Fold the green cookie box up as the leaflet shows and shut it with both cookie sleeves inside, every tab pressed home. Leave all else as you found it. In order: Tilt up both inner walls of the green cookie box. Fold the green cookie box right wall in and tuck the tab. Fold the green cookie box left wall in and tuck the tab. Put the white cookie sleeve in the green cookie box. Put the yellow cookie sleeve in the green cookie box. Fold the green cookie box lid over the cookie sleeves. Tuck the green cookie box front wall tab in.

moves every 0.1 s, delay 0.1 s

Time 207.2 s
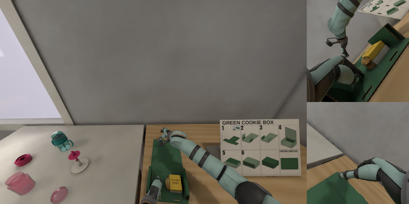C529 R516641370476594525492473596062t539512605i518587604m504587604e574606279 L506658311518586549471552419000t511457601i518460605m503457604e419632256

Rt491491498
Rt493497499
Rt505505501i500504498m500502500
Rt533527499i501513494m500509498
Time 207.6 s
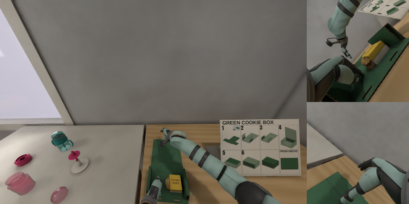C529 R516641370476594525492473596080t516490603i518589604m504590605e574606279 L506658311518586549471552419000t511457601i518460605m503457604e419632256

Rt548553486i503525485m500522493
Rt537572469i504526481m500531485
Rt500573460i503519483m500527484
hold
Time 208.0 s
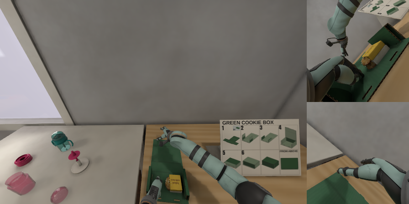C529 R516641370476594525492473596052t568550584i521612590m503617595e574606279 L506658311518586549471552419000t511457601i518460605m503457604e419632256

Rt488520487i501504495m500505496
Rt495506497i500497502m500499501
Rt499501499i499481509m500487509
Rt500499501i498463507m501466512
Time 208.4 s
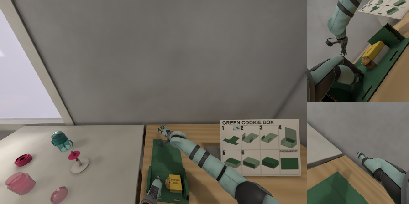C529 R516641370476594525492473596025t553583565i522615587m503626588e574606279 L506658311518586549471552419000t511457601i518460605m503457604e419632256

Rt501498502i498460499m501455506
Ri499472492m500460496
Rt501498502
hold
